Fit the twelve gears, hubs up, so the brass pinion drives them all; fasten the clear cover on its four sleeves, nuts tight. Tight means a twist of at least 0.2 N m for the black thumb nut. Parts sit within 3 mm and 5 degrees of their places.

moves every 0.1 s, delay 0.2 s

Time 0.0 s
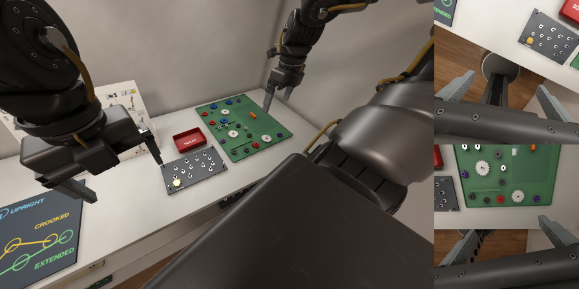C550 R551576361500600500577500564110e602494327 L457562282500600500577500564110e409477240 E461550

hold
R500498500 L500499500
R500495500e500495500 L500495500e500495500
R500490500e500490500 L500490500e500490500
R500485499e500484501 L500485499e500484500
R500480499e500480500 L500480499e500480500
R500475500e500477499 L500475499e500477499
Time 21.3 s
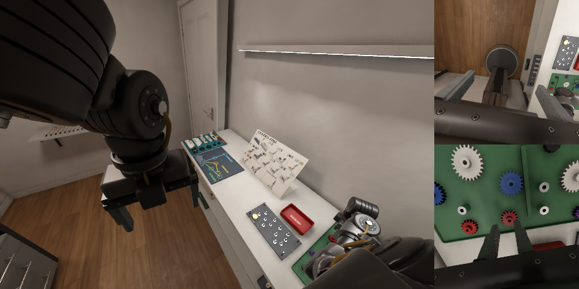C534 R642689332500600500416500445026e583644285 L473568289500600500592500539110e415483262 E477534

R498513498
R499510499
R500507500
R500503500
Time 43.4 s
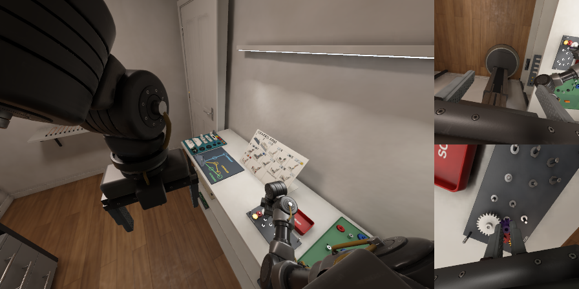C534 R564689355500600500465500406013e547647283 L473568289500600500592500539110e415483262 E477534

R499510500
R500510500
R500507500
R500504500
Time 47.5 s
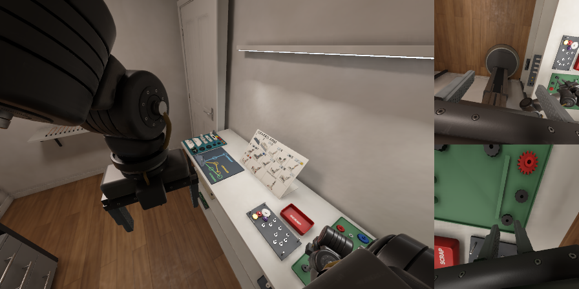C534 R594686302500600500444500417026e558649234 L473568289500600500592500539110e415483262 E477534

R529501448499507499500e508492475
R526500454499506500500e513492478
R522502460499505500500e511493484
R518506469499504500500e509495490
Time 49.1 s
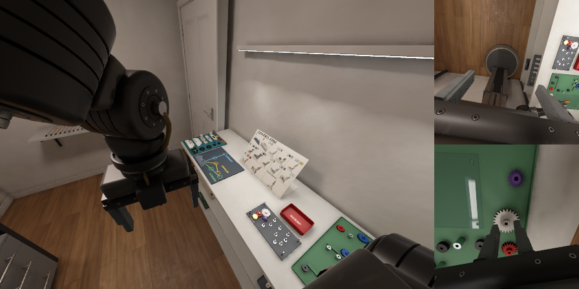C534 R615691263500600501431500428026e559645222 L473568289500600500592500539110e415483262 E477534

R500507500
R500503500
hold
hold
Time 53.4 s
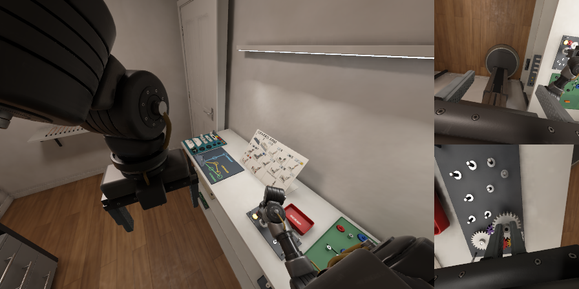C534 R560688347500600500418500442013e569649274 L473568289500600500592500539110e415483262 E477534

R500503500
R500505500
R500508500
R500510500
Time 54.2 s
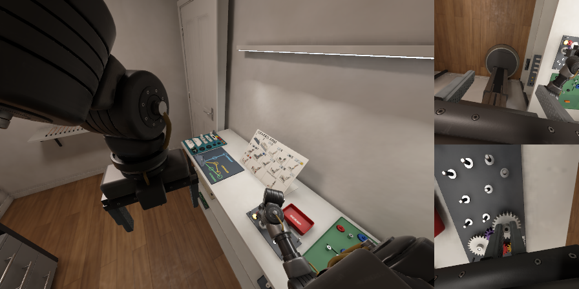C534 R560692347500600500418500442013e566650273 L473568289500600500592500539110e415483262 E477534

hold
hold
R500500500500500500510
R500500500500500500507
hold
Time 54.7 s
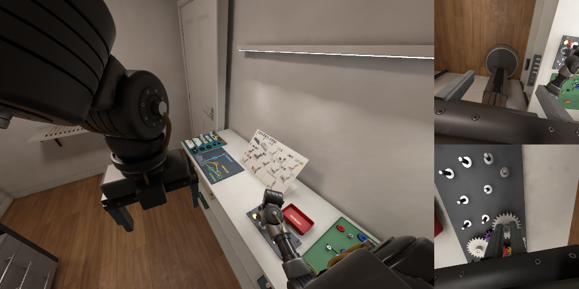C534 R560694347500600500418500442013e566650272 L473568289500600500592500539110e415483262 E477534

hold
R500498500
R500494500
R501489498
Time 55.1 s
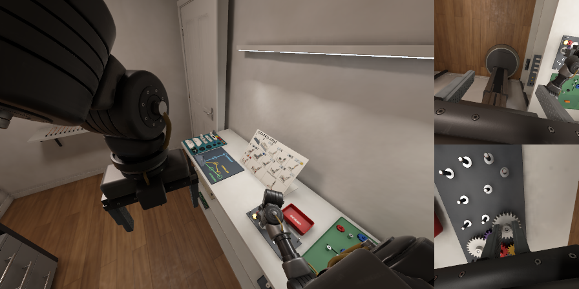C534 R560694347500600500418500442020e566650272 L473568289500600500592500539110e415483262 E477534

R503484494
R508483487
R513487480
R519493470500500500506
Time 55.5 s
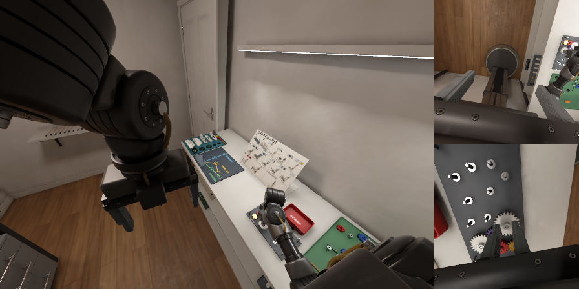C534 R561689346500600500418500442020e568650272 L473568289500600500592500539110e415483262 E477534

R524498461
R528500455
R531500451
R531500450
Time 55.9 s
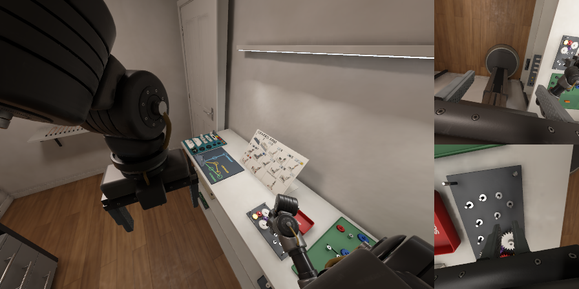C534 R569686333500600500418500442020e574650262 L473568289500600500592500539110e415483262 E477534

R531500449
R531500449
R532500449
R532501450
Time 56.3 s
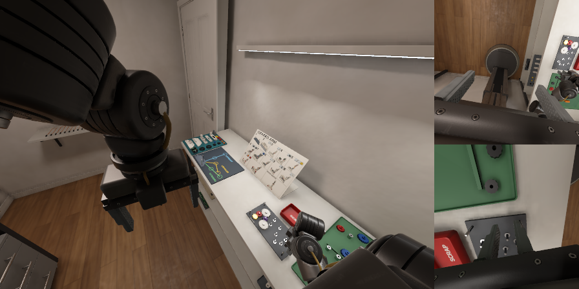C534 R580686315500600501418500442026e575648242 L473568289500600500592500539110e415483262 E477534

R532501449
R530501452
R527501456
R523503464
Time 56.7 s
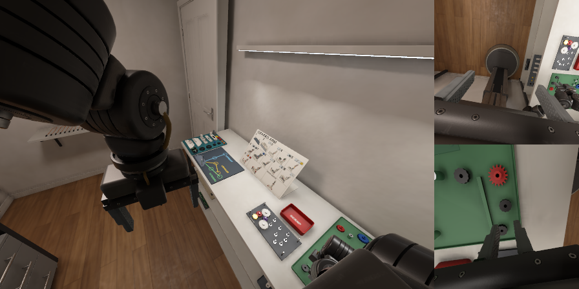C534 R595686292499600501418500442026e570645225 L473568289500600500592500539110e415483262 E477534

R518507473
R512510482
R506511490
R502508496
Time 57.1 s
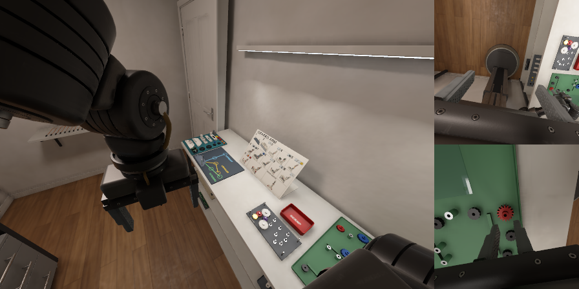C534 R603687278500600501418500442026e563643219 L473568289500600500592500539110e415483263 E477534

hold
hold
hold
R500502500
R500505501
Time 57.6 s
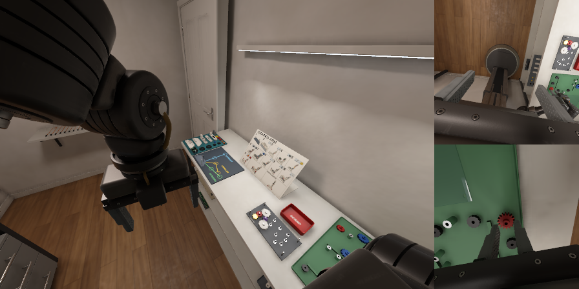C534 R604690276500600500418500442026e560644220 L473568289500600500592500539110e415483262 E477534

R500509501
R500512500
R500511500
R500507500
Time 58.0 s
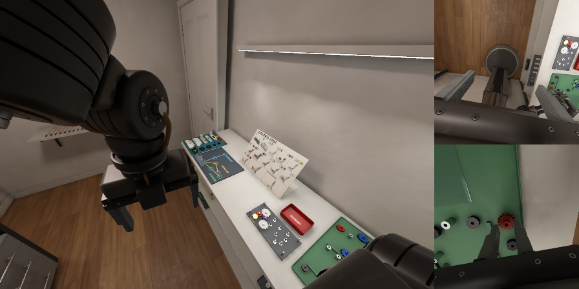C534 R604692277500600500418500442026e559644221 L473568289500600500592500539110e415483262 E477534

R500503500
hold
R500500500
R500500500500500500474
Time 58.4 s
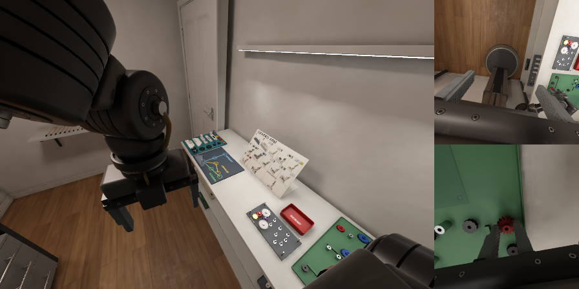C534 R604695276500600500418500442026e557645223 L473568289500600500592500539110e415483262 E477534

hold
hold
hold
hold
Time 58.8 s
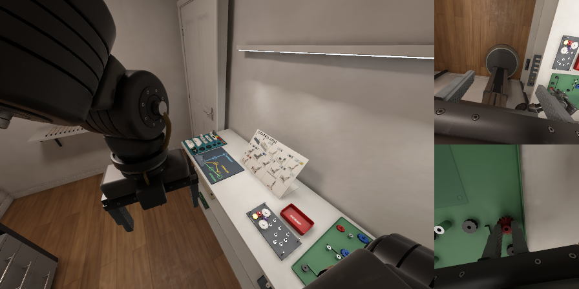C534 R604695277500600500418500442013e557645223 L473568289500600500592500539110e415483262 E477534

hold
R500499500
R500496500
R500492500
R500485500e514495488
R500479501500499500500
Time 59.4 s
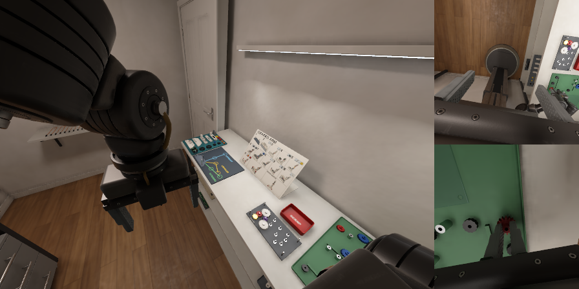C534 R604694277500600500418500442013e557645223 L473568289500600500592500539110e415483262 E477534

R497477506500498500500
R494479512500497500500
R489486522500495500500
R484492531500492501500
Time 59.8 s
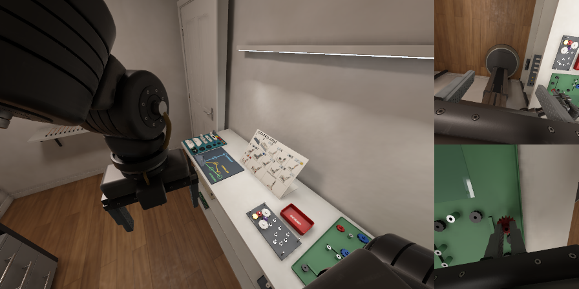C534 R604686278500600500419500441013e564643219 L473568289500600500592500539110e415483263 E477534

R480497541500490501500
R477499548501488500500
R475500553501487500500
R473500554501486500500
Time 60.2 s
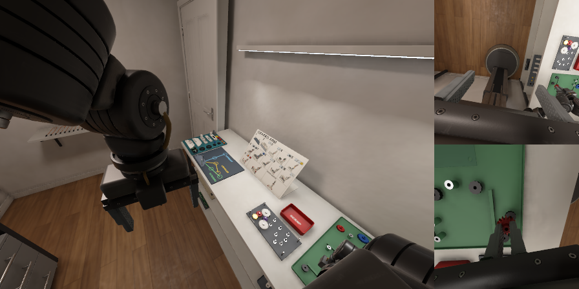C534 R597683292500600499427500432013e572644222 L473568289500600500592500539110e415483262 E477534

R473499555500486501500
R473499555500486501500
R473499555501487501500
R473500554501487500500
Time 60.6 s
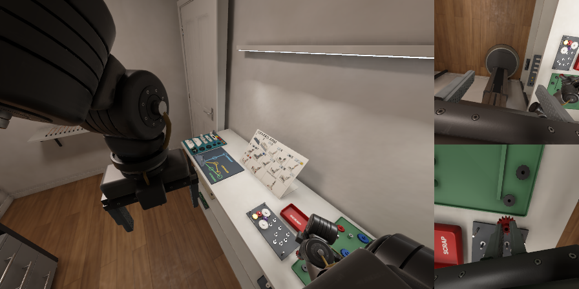C534 R586683313500600499441500419013e577647239 L473568289500600500592500539110e415483262 E477534

R475500552501487500500
R477501549501488500500
R480505541501490501500
R484509532500492501500
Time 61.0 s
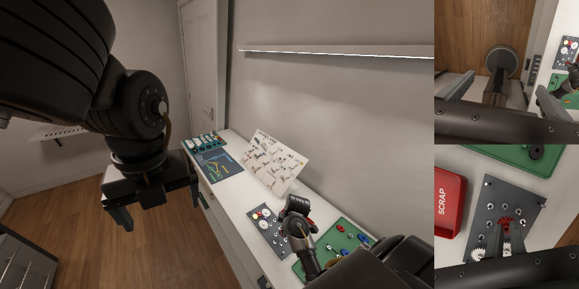C534 R577683332501600500455500411013e576650260 L473568289500600500592500539110e415483262 E477534

R489510521500494500500
R493508513501496500500
R497505506
hold
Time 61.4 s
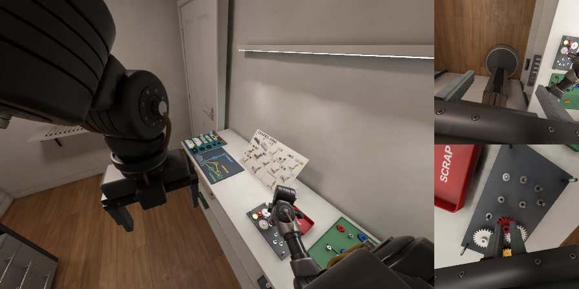C534 R570687347500600499467500406013e571649272 L473568289500600500592500539110e415483262 E477534

hold
hold
R500501499
R500502499
R500502499
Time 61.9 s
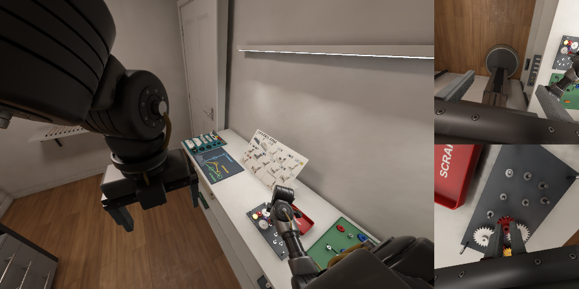C534 R570688348500600500468500405013e569649273 L473568289500600500592500539110e415483262 E477534

R499503499
R499506500
R500508500
R500510499
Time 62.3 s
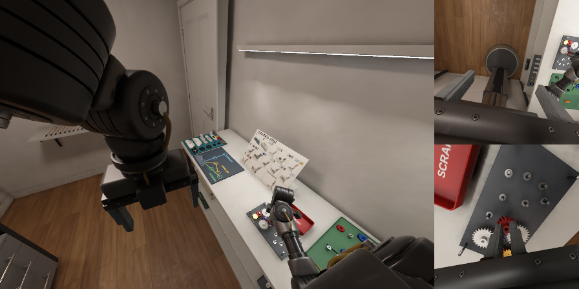C534 R569689348500600500468500405013e569649273 L473568289500600500592500539110e415483262 E477534

R500509499
R500507500
R500504500
hold
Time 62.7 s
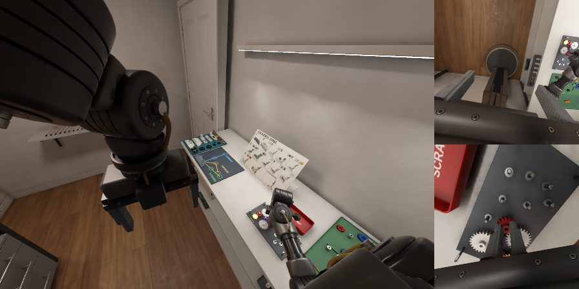C534 R570692348500600501468501405013e567650272 L473568289500600500592500539110e415483262 E477534

hold
R500500500
hold
hold
R500500499500500500510
R500500499500500500507
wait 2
